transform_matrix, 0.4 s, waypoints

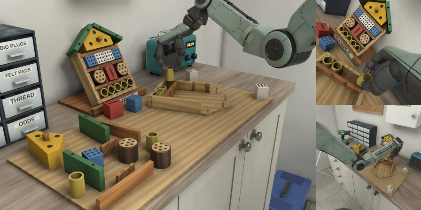R 734 -107 112, 0 0 -100, 92 40 0, 21, tips 19 35 148, 31 76 150, 8 75 149, -14 52 68. Base. Camera 4 805 469, 60 -69 -40, -76 -65 0
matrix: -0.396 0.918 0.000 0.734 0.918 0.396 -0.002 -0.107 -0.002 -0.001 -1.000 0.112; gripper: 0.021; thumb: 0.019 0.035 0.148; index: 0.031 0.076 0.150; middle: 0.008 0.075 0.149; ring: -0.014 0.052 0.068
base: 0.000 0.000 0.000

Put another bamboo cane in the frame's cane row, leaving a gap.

matrix: -0.404 0.915 0.003 0.734 0.914 0.404 0.044 -0.107 0.039 0.020 -0.999 0.108; gripper: 0.006; thumb: 0.023 0.057 0.142; index: 0.029 0.064 0.147; middle: 0.007 0.066 0.146
